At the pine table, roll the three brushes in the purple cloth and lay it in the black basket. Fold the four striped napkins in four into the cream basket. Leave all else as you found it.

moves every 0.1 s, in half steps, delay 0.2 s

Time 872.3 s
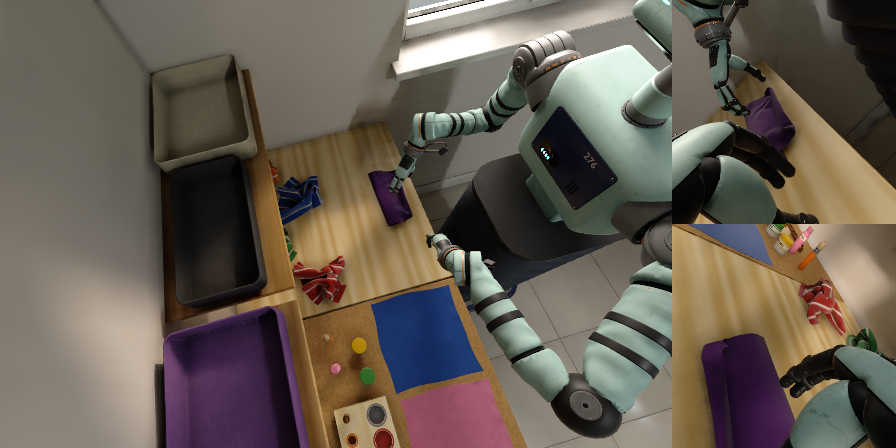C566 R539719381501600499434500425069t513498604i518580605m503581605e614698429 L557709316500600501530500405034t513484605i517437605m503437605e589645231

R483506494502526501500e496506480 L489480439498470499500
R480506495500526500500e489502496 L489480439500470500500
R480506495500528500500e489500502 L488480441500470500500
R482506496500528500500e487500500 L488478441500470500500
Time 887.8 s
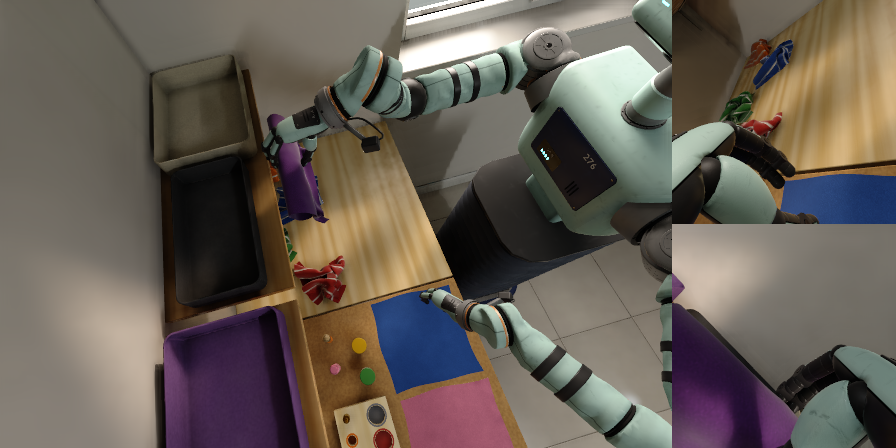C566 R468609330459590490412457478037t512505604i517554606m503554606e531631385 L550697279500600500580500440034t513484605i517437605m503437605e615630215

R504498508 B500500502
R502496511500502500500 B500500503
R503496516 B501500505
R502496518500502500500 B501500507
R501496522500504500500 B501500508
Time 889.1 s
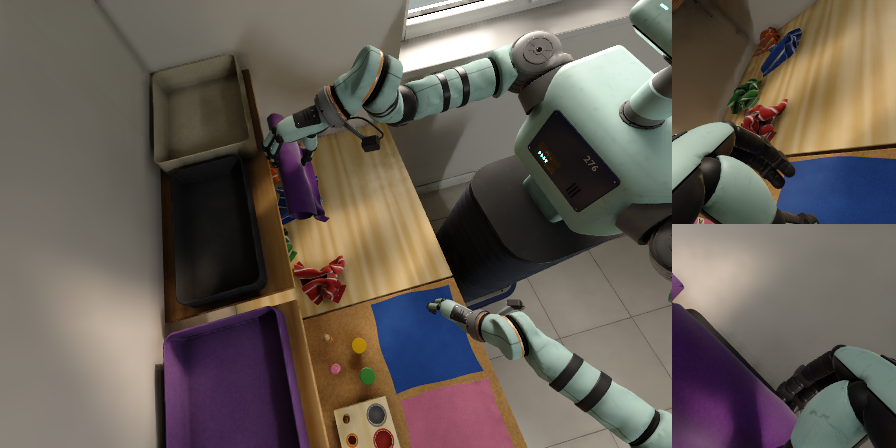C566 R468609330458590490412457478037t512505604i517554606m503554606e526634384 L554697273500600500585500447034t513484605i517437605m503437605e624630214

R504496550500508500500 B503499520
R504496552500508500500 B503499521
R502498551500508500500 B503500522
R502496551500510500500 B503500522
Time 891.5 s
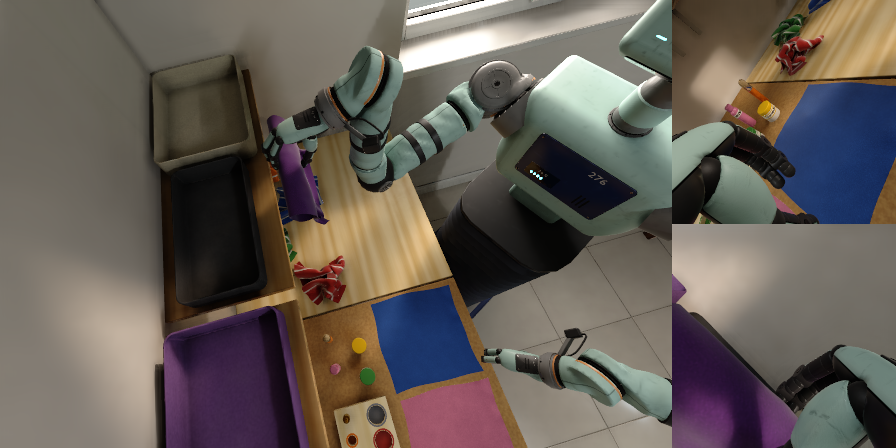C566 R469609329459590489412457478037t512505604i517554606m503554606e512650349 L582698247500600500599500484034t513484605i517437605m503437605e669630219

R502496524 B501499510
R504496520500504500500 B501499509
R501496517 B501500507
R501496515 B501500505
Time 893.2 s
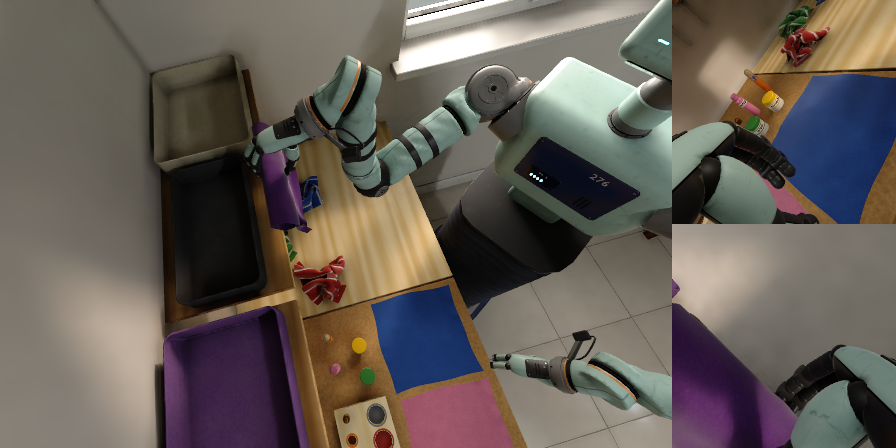C566 R459609325459591490412458478037t512505604i517554606m503554606e509649346 L586698245500600500599500488034t513484605i517437605m503437605e674630222

R451496481
R450496481
R450496481
R450496481
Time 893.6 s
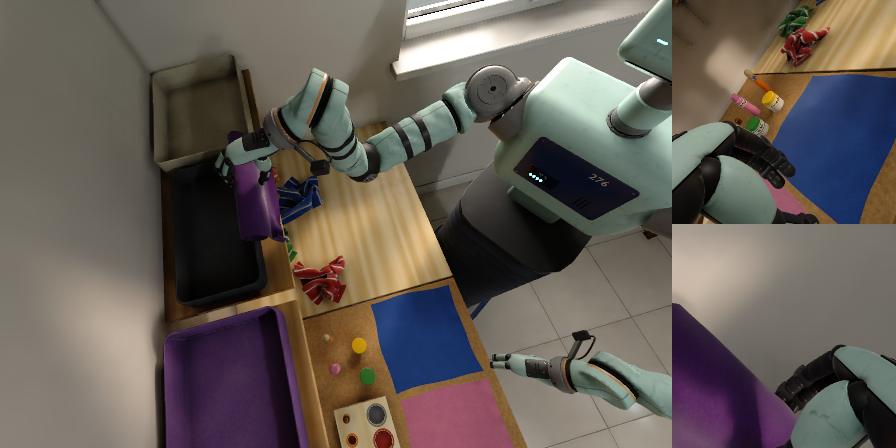C566 R448609320459591491412458479037t512505604i517554606m503554606e504645354 L586697245500600500599500488034t513484605i517437605m503437605e675630222

R450496481497500501500
R451498481
R459504484
R466514488501500498500
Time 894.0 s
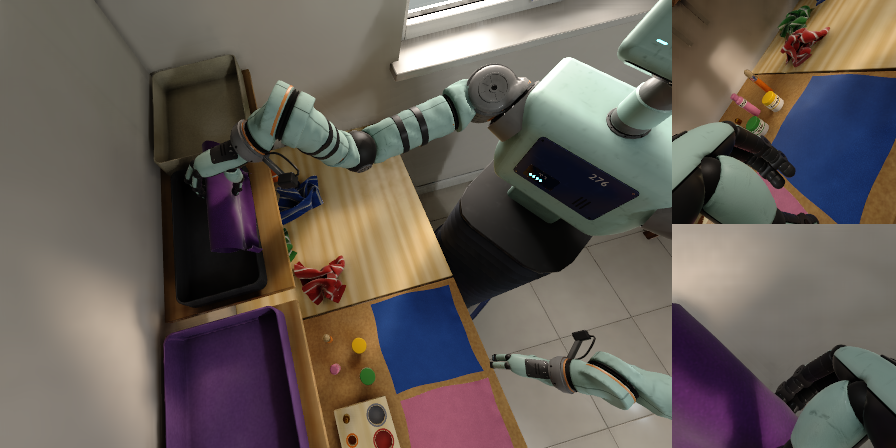C566 R436609315459591491411458479037t512505604i517554606m503554606e502639357 L585697245500600500599500488034t513484605i517437605m503437605e675630222

R469516492499500496500
R471514492499500497500
R471514492501500498500
R471516492501500496500
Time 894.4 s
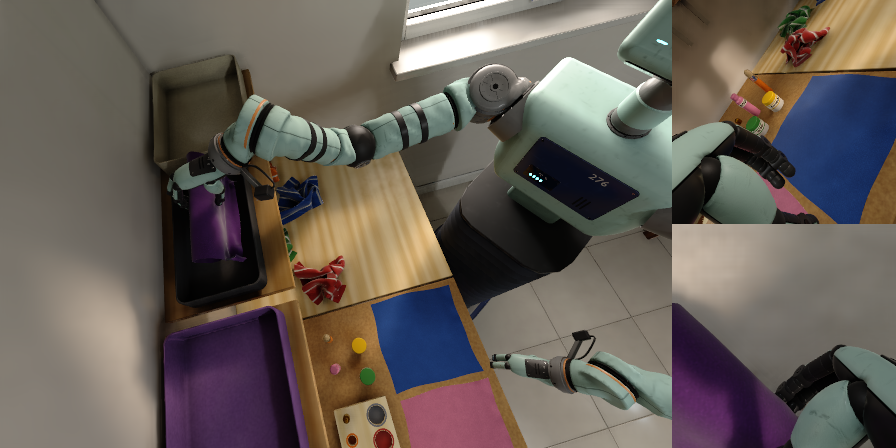C566 R428613312462592491410461480037t512505604i517554606m503554606e501635357 L586697245500600500599500488034t513484605i517437605m503437605e675630222

R481518494499500496500
R491520497499500496500
R494522500501500496500
R494522500502500494500
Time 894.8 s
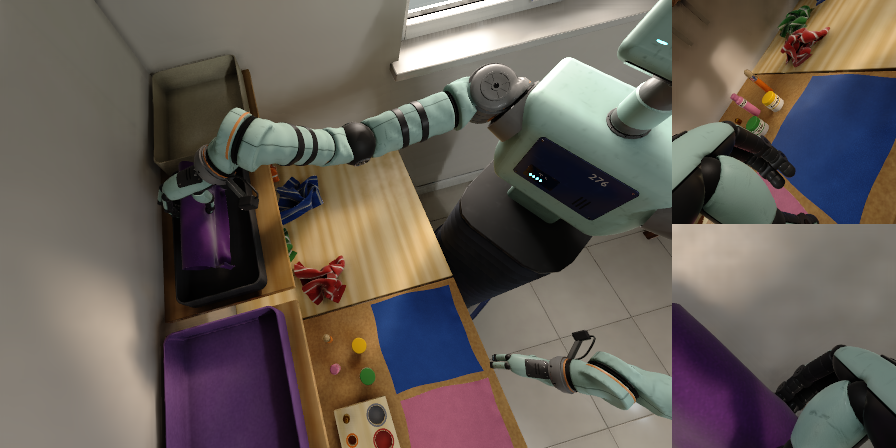C566 R423617311464593492409463479037t512505604i517554606m503554606e500632357 L585697245500600500599500488034t513484605i517437605m503437605e675630222

R494522500500498494500
R496520501499498496500
R497510503501500498500
R501500503
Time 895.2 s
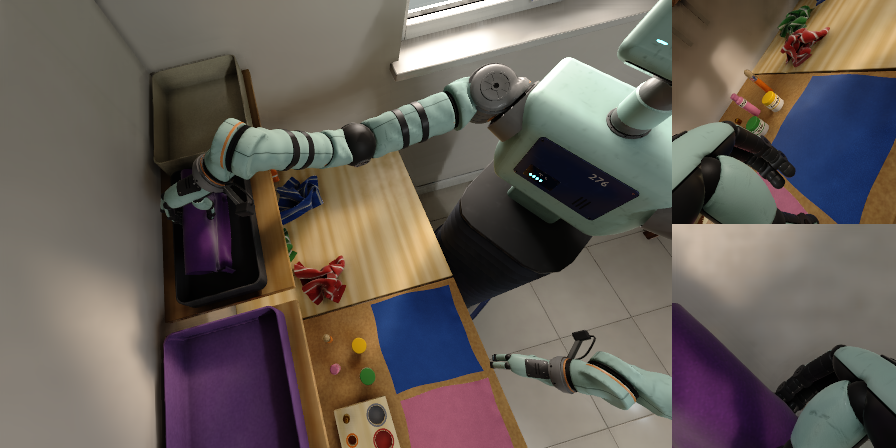C566 R421623310469595492408468478037t512505604i517554606m503554606e501632357 L586697245500600500599500488034t513484605i517437605m503437605e675630222

hold
hold
hold
hold
R502496501
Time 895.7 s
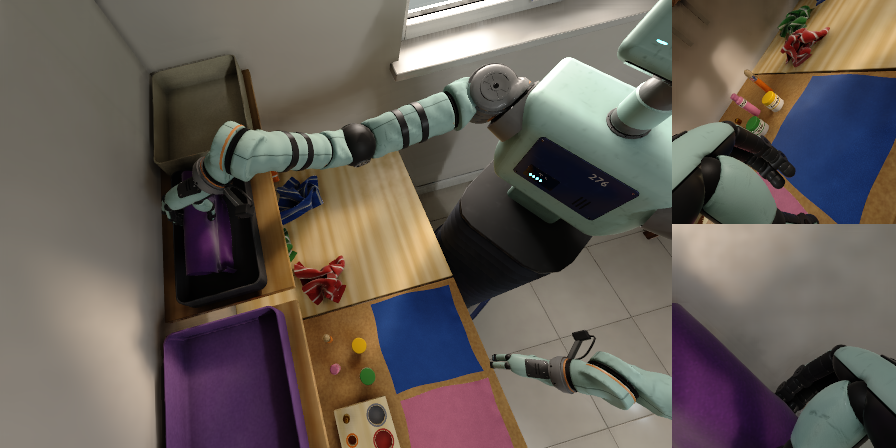C566 R420624310469595493408468478037t512505604i517554606m503554606e501633357 L585697245500600500599500488034t513484605i517437605m503437605e675630222

hold
R504496501
R504496501
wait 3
R502498501498500506500
R500502500497500514500
R498502499496500518500
R500502500496500518500e499524521
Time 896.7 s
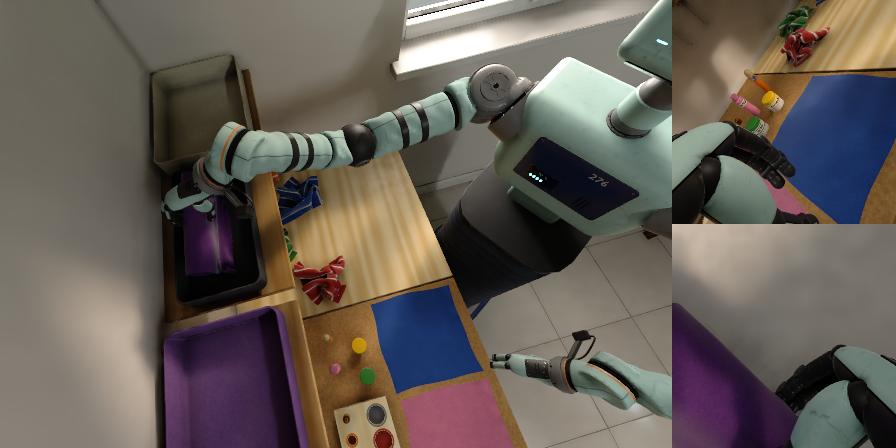C566 R420624310468594492408467479037t512505604i517554606m503554606e501634357 L586697245500600500599500488034t513484605i517437605m503437605e675630222

R504506501496500511500
R506510502
R508512503
R509510503
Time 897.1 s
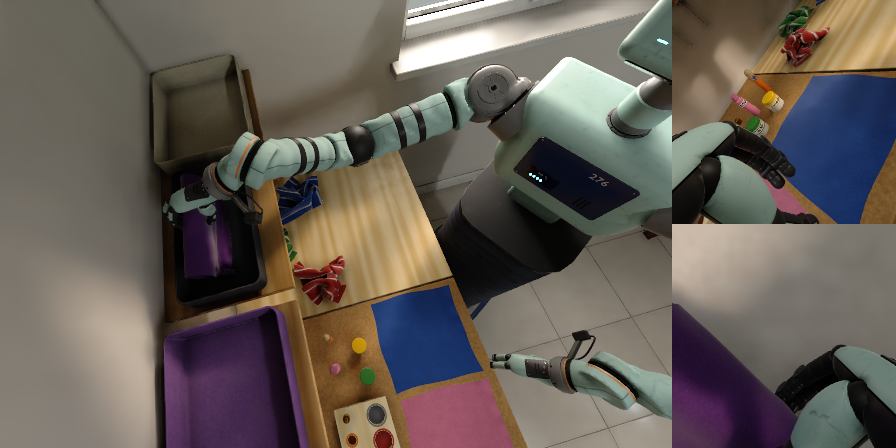C566 R420626309457590490413456480037t512505604i517554606m503554606e501639361 L585697245500600500599500488034t513484605i517437605m503437605e675630222

R511508504501500496500
R513506504502500494500
R513504504502500494500
R513502504502500494500
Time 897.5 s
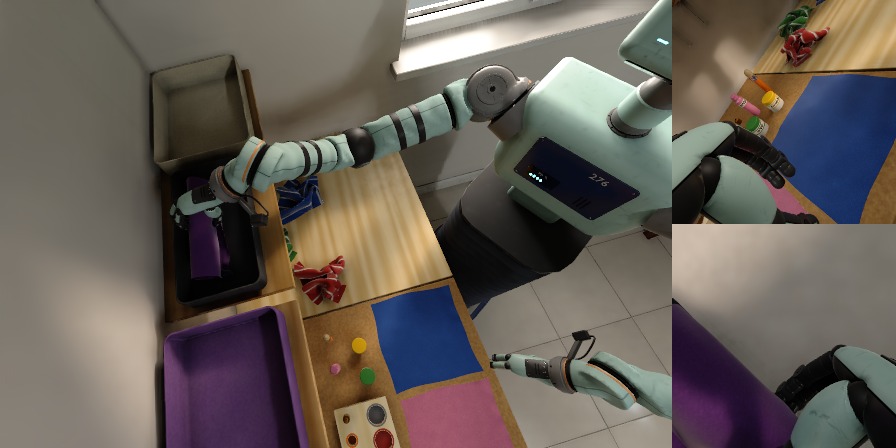C566 R421629310458590490412456480037t512505604i517554606m503554606e501642362 L585697245500600500599500488034t513484605i517437605m503437605e675630222

R513504504501500492500
R513504504501500492500
R513504504502500494500
R515504505502500494500
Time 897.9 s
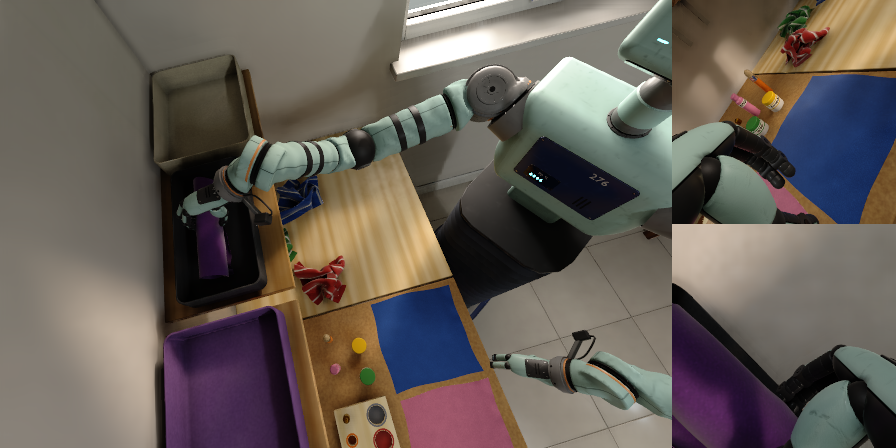C566 R424631310462592491410461479037t512505604i517554606m503554606e501643362 L586697245500600500599500488034t513484605i517437605m503437605e675630222

R515502505502500494500
R513502504502500494500
hold
hold
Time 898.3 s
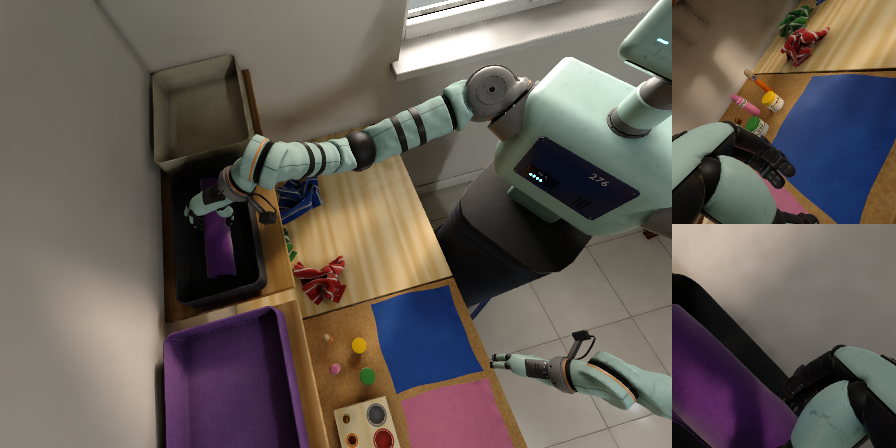C566 R427632311466594492409465479037t512505604i517554606m503554606e502645361 L585697245500600500599500488034t513484605i517437605m503437605e675630222

hold
R506500502500500494500
R509504503503500486500
R509506503503500484500
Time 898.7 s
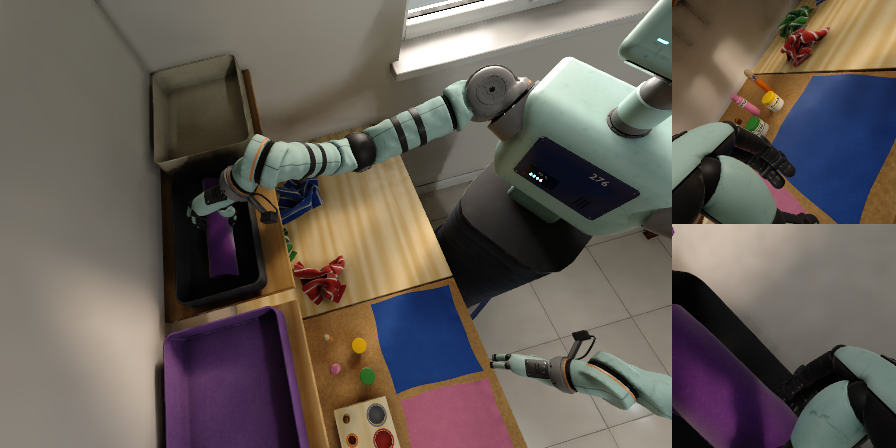C566 R427633311468595493408468478037t512505604i517554606m503554606e502645361 L585697245500600500599500488034t513484605i517437605m503437605e675630222

R509504503503500486500
R509504505504500487500
R509506503505500485500
R508506503503500486500
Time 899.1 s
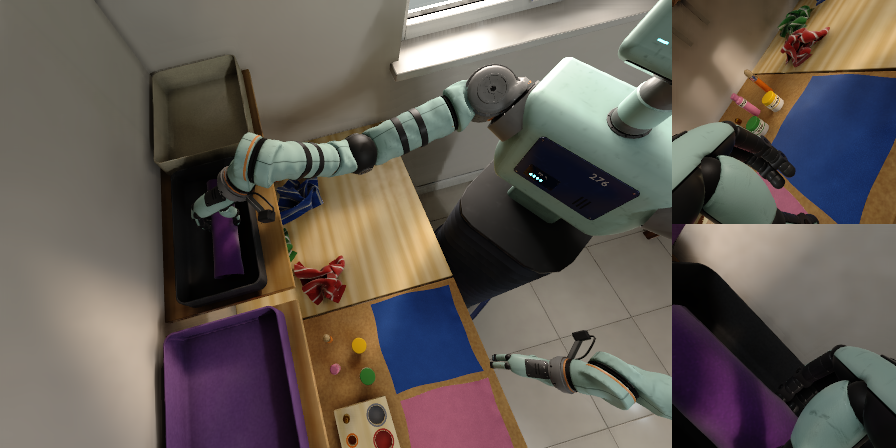C566 R429635311479598495405479478037t512505604i517554606m503554606e502643358 L586697245500600500599500488034t513484605i517437605m503437605e675630222

R504504501501500490500
R503506503503500491500
R503506503503500491500
R503502503501500490500
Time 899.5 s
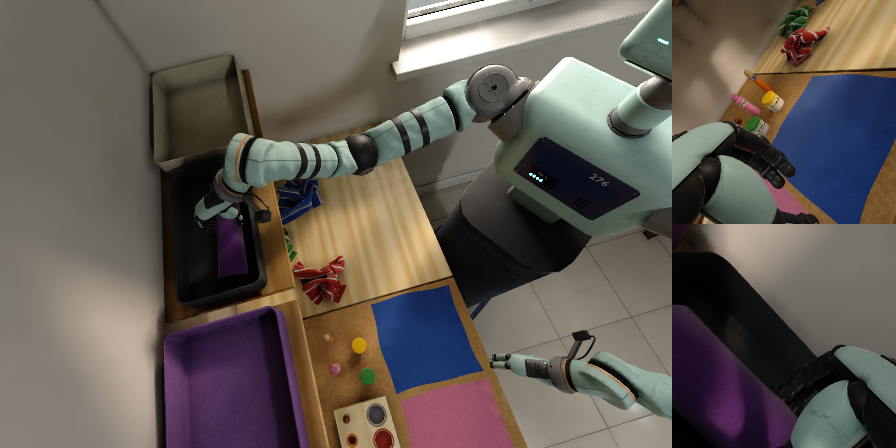C566 R431637312489599497403488477037t512505604i517554606m503554606e502640356 L586697245500600500599500488034t513484605i517437605m503437605e675630222

R503502503501500490500
hold
hold
hold
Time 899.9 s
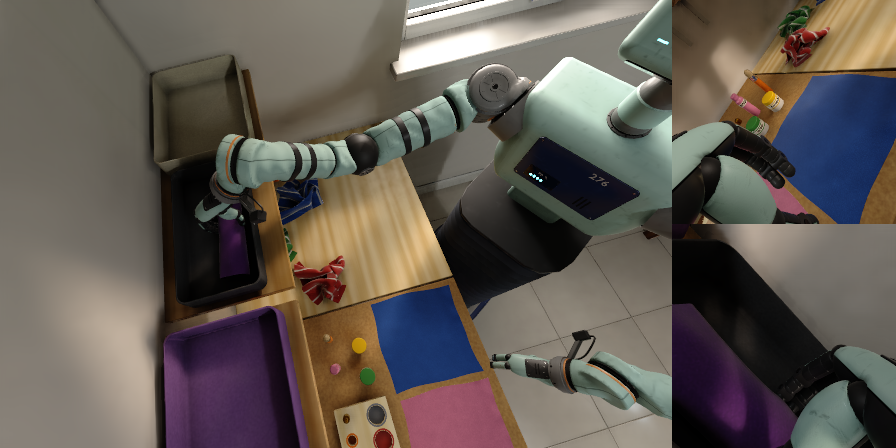C566 R431638312496600499403496477037t512505604i517554606m503554606e502638354 L586697245500600500599500488034t513484605i517437605m503437605e675630222

R503498503t501514500i500493498m500498499
Rt501506501i500506501m500509501
Rt500496501i500522501m500522501
Rt500492500i500523500m500525499
Rt500489499i500523498
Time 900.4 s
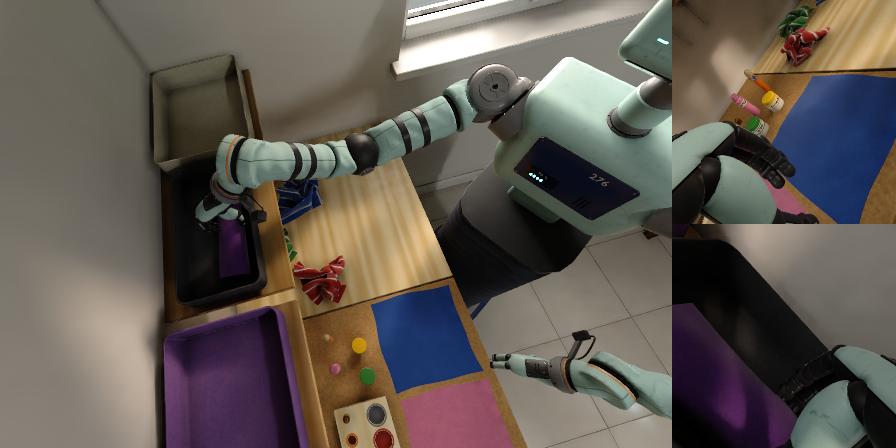C566 R431639312496600499403496477037t513506605i518555606m503556606e502638354 L586697245500600500599500488034t513484605i517437605m503437605e675630222

Rt500494499i500511498
hold
hold
hold
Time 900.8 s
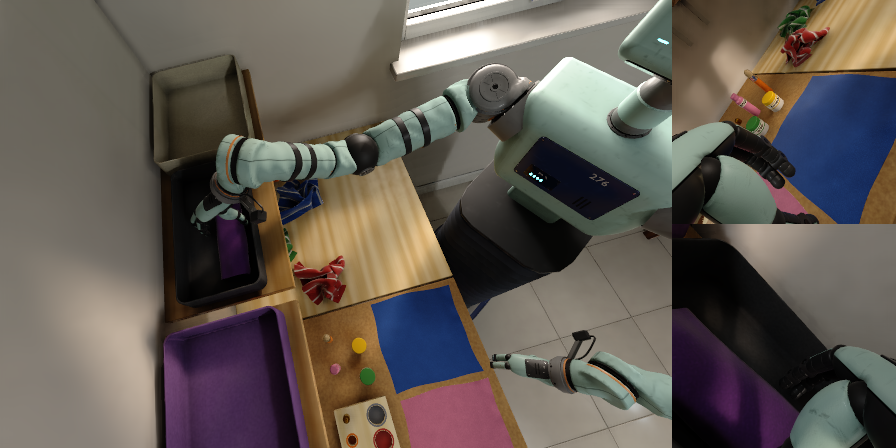C566 R431638312496600499403496477068t513498605i518579606m503580605e502638354 L586697245500600500599500488034t513484605i517437605m503437605e675630222

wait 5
R501486503
R503474503
R505470504499502502500
R506470502
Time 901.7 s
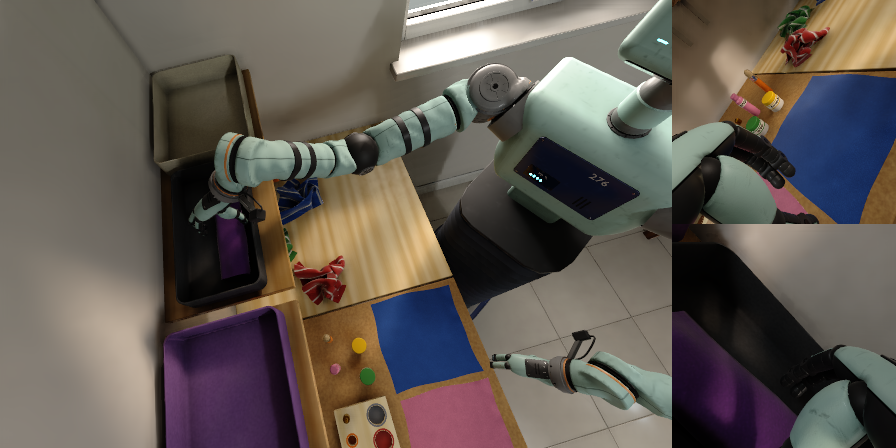C566 R431637312496600499403496477072t513497604i518582605m503581605e502637354 L585697245500600500599500488034t513484605i517437605m503437605e675630222

R504470501499500502500
R504472501
R509468505500500506500
R515462507498500512500
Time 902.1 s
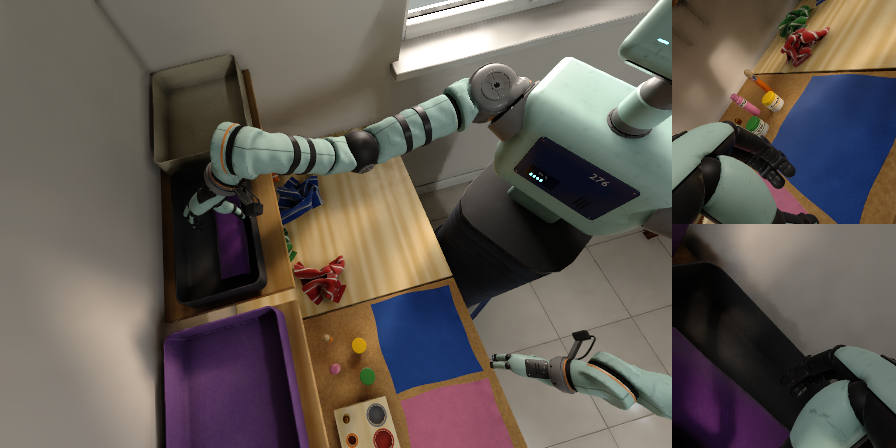C566 R431631312495600498403495478072t513497604i518582605m503581605e502634353 L586697245500600500599500488034t513484605i517437605m503437605e675630222

R516460508497500514500
R515460507497500514500
R515460507496500513500
R518462508496500511500e497502508
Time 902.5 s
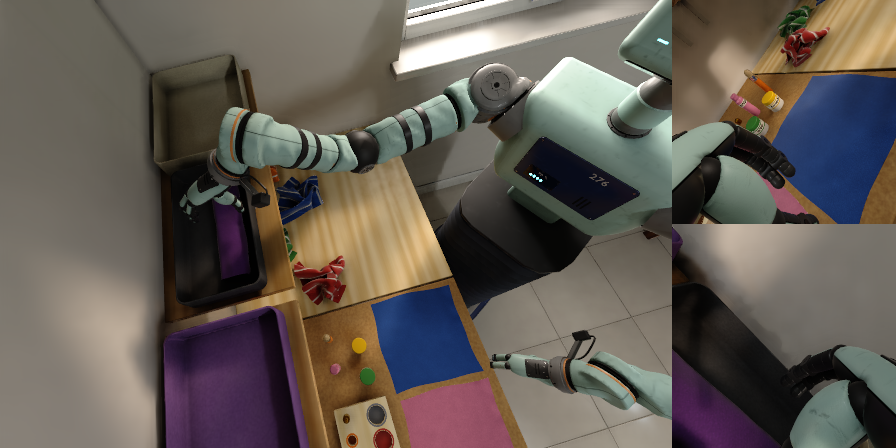C566 R434623313486599497404486478072t513497604i518582605m503581605e502634353 L586697245500600500599500488034t513484605i517437605m503437605e675630222

R529470514499500508500
R539480522501500504500
R546484526499498502500
R545486528499500502500
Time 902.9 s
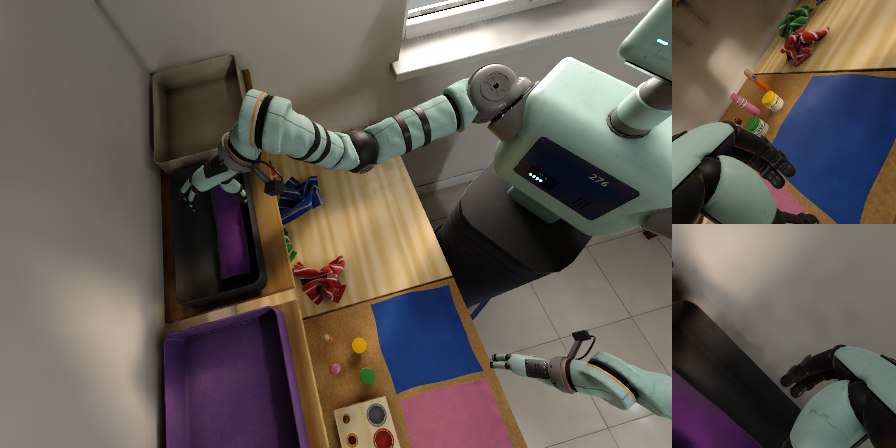C566 R438616315478597495405478478072t513497604i518582605m503581605e502635354 L586697245500600500599500488034t513484605i517437605m503437605e675630222

R546486526499500502500
R546484526499500502500
R546484526501500503500
R542486525501500503500
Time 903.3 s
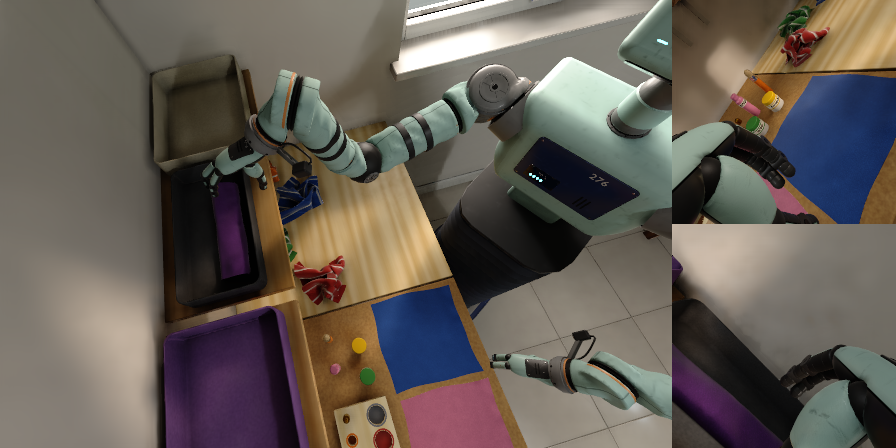C566 R448613321476597493406475478072t513497604i517582605m503581605e504641351 L586697245500600500599500488034t513484605i517437605m503437605e675630222

R526490515
hold
R501498503501502498500
hold
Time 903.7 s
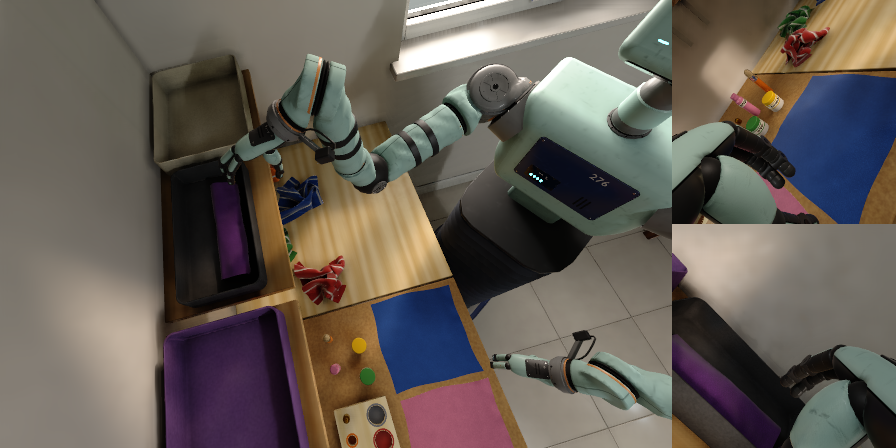C566 R455611325474596493406473478072t513497604i517582605m503581605e508643345 L586697245500600500599500488034t513484605i517437605m503437605e674630222

hold
B500500493
B500500480
B500500466
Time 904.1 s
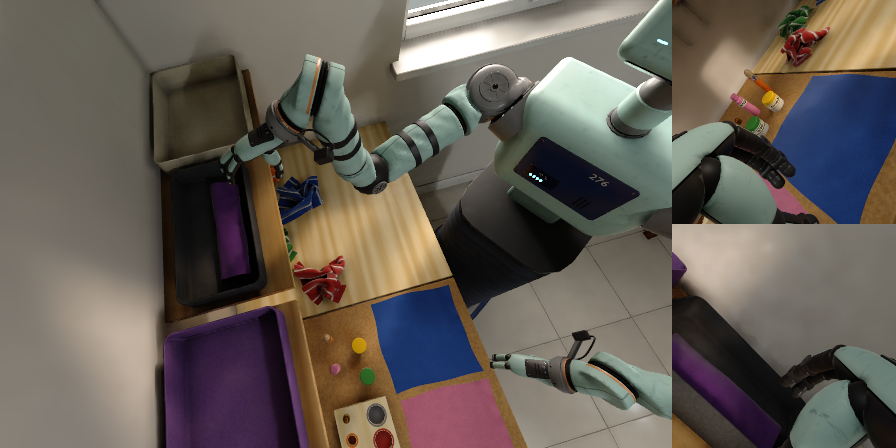C566 R455612325474596494406474479072t513497604i517582605m503581605e508643344 L585697245500600500599500488034t513484605i517437605m503437605e674630222

B500500453
B500500443
B500500435
B500500430
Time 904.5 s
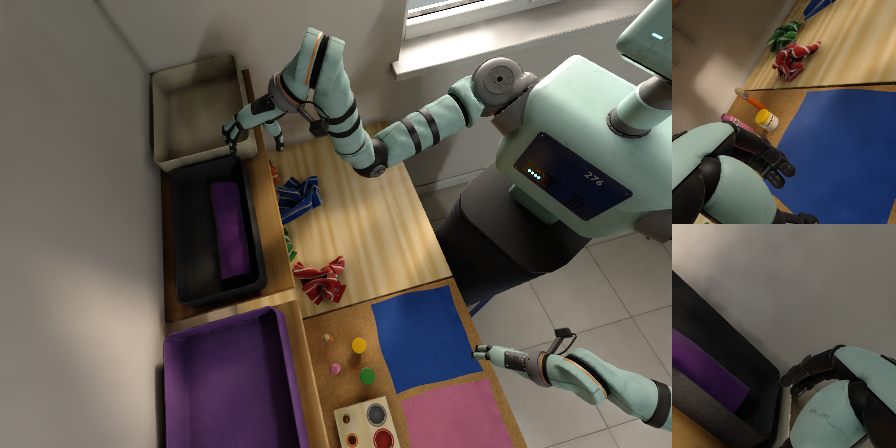C566 R453612345474596497404474490072t513497604i517582605m503581605e508643355 L574698250500600500597500476034t513484605i517437605m503437605e662630217

R503496503 B500500429
B500500430
B500500434
B500500441
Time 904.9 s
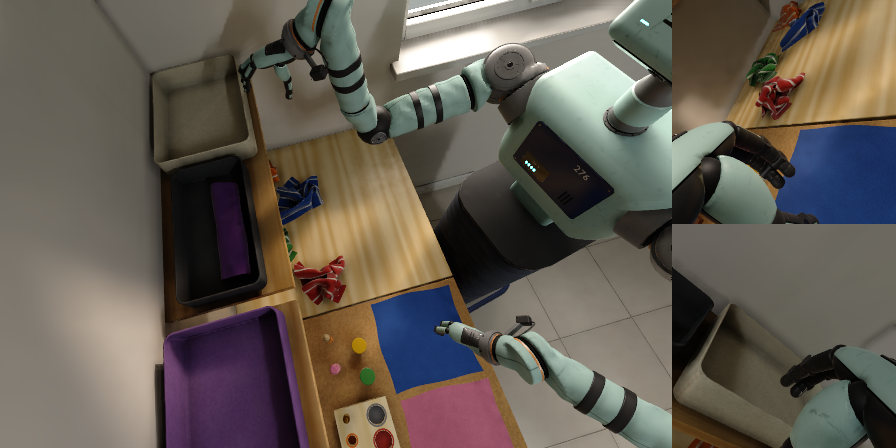C566 R457612381474596503404474511072t513497604i517582605m503581605e513643379 L555697263500600500590500456034t513484605i517437605m503437605e634630212

B500500451
B500500463
B500500476
B500500490
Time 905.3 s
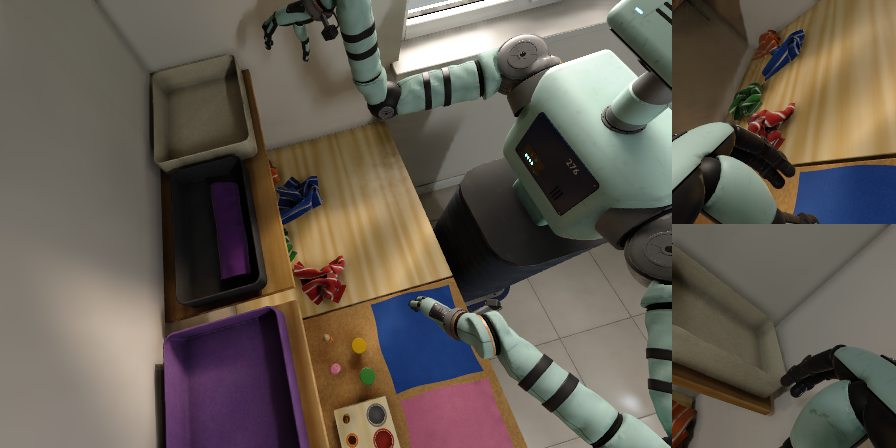C566 R465612409475597507407474527072t513497604i517582605m503581605e521643398 L542697276500600500581500442034t513484605i517437605m503437605e610630212

hold
hold
R515532482501488498500t500507500i500494500m500494500 L493502502t500499500i500501500m500501500 B500500500
R527568465499478496500t500512500i500488500m500488500 L484506505500498500500
